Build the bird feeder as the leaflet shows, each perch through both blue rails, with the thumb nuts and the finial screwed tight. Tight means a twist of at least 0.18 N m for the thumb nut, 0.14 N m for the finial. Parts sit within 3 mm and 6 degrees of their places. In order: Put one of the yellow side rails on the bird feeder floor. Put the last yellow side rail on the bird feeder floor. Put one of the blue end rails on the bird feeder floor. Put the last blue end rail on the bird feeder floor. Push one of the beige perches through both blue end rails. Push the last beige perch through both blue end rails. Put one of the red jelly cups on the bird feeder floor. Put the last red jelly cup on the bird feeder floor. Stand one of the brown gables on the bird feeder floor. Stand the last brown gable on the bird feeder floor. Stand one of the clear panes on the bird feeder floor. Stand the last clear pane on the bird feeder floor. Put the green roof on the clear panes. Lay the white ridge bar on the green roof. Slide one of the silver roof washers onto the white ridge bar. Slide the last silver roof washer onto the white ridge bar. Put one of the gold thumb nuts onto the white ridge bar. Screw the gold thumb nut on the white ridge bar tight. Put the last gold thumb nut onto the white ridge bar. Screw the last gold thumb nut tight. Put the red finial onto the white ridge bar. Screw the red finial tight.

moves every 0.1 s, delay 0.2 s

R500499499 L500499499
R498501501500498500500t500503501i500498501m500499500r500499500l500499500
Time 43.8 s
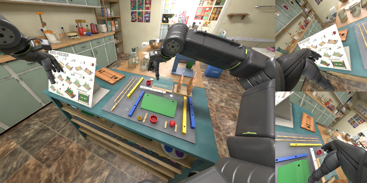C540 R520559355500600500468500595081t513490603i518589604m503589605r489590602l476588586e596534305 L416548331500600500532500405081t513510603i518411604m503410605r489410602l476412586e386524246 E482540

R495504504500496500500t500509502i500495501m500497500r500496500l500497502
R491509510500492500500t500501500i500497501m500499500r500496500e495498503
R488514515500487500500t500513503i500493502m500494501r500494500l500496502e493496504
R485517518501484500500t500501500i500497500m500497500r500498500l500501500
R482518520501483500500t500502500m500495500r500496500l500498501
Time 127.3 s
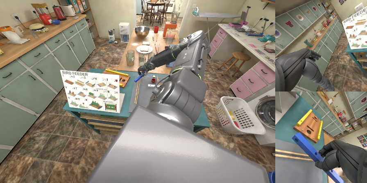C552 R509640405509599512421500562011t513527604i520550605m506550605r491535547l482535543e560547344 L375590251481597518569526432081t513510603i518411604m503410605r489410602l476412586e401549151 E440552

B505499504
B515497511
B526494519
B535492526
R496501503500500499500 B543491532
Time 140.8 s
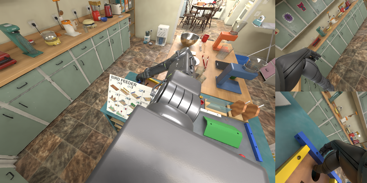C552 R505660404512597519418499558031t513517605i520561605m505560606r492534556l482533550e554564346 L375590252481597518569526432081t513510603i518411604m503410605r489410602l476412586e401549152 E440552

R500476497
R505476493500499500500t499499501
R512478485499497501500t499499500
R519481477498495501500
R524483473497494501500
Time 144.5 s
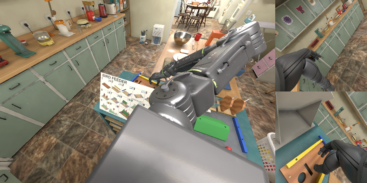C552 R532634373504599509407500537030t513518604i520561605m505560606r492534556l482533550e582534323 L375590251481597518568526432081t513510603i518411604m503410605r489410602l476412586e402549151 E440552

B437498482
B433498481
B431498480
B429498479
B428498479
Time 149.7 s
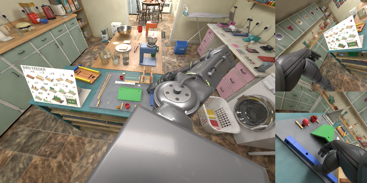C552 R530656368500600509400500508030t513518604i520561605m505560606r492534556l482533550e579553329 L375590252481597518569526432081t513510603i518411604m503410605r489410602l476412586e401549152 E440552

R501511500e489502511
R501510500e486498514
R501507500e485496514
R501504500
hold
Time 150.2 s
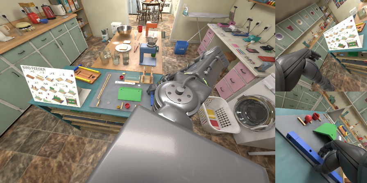C552 R530661368500600508400499507030t513518604i520561605m505560606r492534556l482533550e575556332 L375590252481597518569526432081t513510603i518411604m503410605r489410602l476412586e401549152 E440552

hold
hold
hold
Rt500504500i500495500m500494500
hold
Rt500504500i500495500m500494499
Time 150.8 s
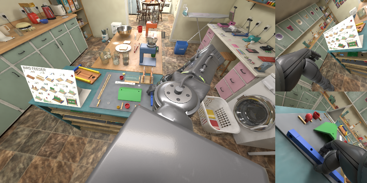C552 R531663369500600509400500507030t513518604i520561605m505560606r492534556l482533550e573555335 L375591252481597518569526432081t513510603i518411604m503410605r489410602l476412586e401549152 E440552

Rt500504500i500495500m500494499
Ri500495500m500494500
Rt500504500i500495500
Rt500504500i500494500m500495500
Rt500499500i500494500m500500499
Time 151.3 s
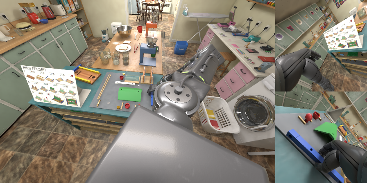C552 R530663368500600509400500507017t513523604i520554606m505551605r492534556l482533550e573555335 L375591252481597518569526432081t513510603i518411604m503410605r489410602l476412586e401549152 E440552

Ri500496500m500500499
Rt501508498i499497498m500496498r500500499
Rt501517495i499495497m500493497r500500497l501500498
Rt502521494i499493497m499491497
Ri499492497
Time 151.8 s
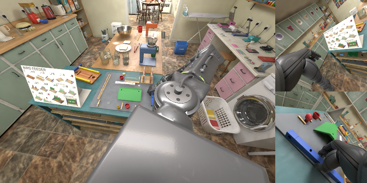C552 R531663368500600509400500507014t513523604i520549606m505549605r492534555l482533550e573555335 L375591252481597518569526432081t513510603i518411604m503410605r489410602l476412586e401549152 E440552

Rt502518494m499491496r500500498l500500498
R500497498r500500498
R500492498r500500498l500500498
R500487498
R500485498t501517494r500500498l501501498
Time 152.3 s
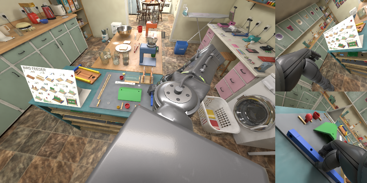C552 R530663368500600509400500507011t513525604i520549605m505549605r492534551l482533546e573555335 L375591252481597518569526432081t513510603i518411604m503410605r489410602l476412586e401549152 E440552

R499481496
R497476494
R495471492r500501498l500500498
R494468490
R493466490
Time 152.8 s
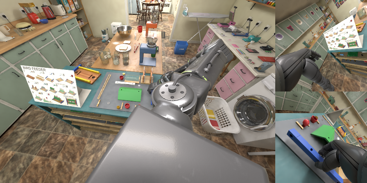C552 R530655367500600509400500507011t513525604i520549605m505549605r492534549l483534544e575550333 L375591252481597518569526432081t513510603i518411604m503410605r489410602l476412586e401549151 E440552

R492466489500500500500
R493469491
R495476492r500501499l500501500
R497485495
R498492497
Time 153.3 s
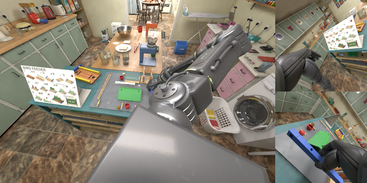C552 R527641363501600509400500507011t513525604i520549605m505549605r492535548l482534543e578537329 L375591252481597518569526432081t513510603i518411604m503410605r489410602l476412586e401549152 E440552

R500497499
hold
hold
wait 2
B504501500
B512503500
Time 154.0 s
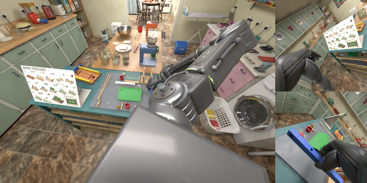C552 R526638363501600509400500507011t513525604i520549605m505549605r492536547l482535543e578534328 L375591252481597518569526432081t513510603i518411604m503410605r489410602l476412586e401549152 E440552

B521504500
B529506500
B536508501
B543510501
B549511500
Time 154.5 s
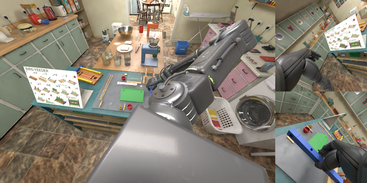C552 R525638363500600509400500507011t513525604i520549605m505549605r492536547l482535543e576534328 L374590252481596518568526432081t513510603i518411604m503410605r489410602l476412586e399549152 E440552

B554511500
B557512501
B559513501
B560513501
B560513501
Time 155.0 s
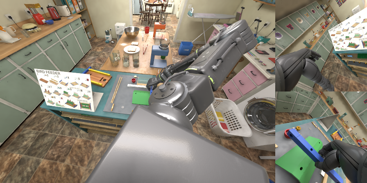C552 R526638363500600509400500507011t513525604i520549605m505549605r492536547l482535543e577534328 L374591252481597518569526432081t513510603i518411604m503410605r489410602l476412586e401549152 E440552

Rm500490495r499501500 B559513500
B556512500
B552511501
B547510501
B541509500
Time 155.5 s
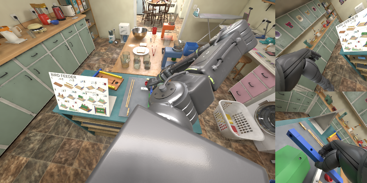C552 R526638362501600509400500507011t513525604i520549605m506549605r491536547l482535543e579534328 L375591252482597518569526432081t513510603i518411604m503410605r489410602l476412586e402549151 E440552

B533507500
B526506500
B518504500
B509502500
hold
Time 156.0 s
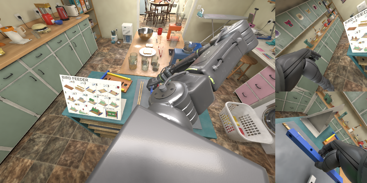C552 R527638362501600509400500507011t513525604i520549605m506549605r491536547l482535543e579534327 L375591251482597518569526432081t513510603i518411604m503410605r489410602l476412586e402549151 E440552

hold
hold
hold
hold
hold
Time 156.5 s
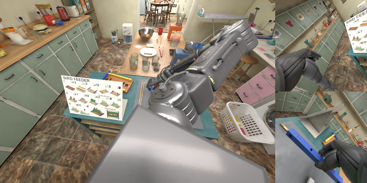C552 R526638363500600509400500507011t513525604i520549605m506549605r491536547l482535543e577534328 L375590251481597518568526432081t513510603i518411604m503410605r489410602l476412586e400549152 E440552

hold
hold
hold
L500501499
Re499500499 L500505499e500505501
